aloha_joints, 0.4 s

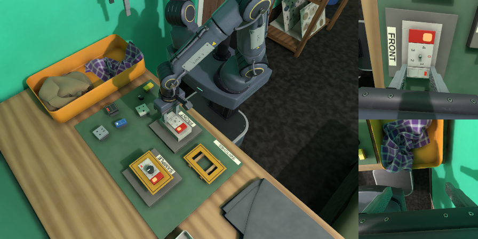R joints -8 -16 -12 107 -23 87 -3, 281 -340 270, 0 0 -100, 0 -100 0, 110. L joints -33 30 -19 112 -15 45 115, 408 118 76, 2 1 -100, 100 -2 2, 44. Torso joints 429. Base. Camera 745 537 866, -37 -40 -84, -74 67 0
[-0.576, 0.525, -0.336, 1.953, -0.257, 0.785, 2.013, 0.40, -0.143, -0.273, -0.215, 1.875, -0.408, 1.516, -0.046, 1.00, 0.429, 0.000, 0.000, 0.000]

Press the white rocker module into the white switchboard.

[-0.574, 0.541, -0.339, 1.956, -0.260, 0.774, 2.016, 0.31, -0.143, -0.273, -0.214, 1.874, -0.408, 1.517, -0.045, 1.00, 0.429, 0.000, 0.000, 0.000]
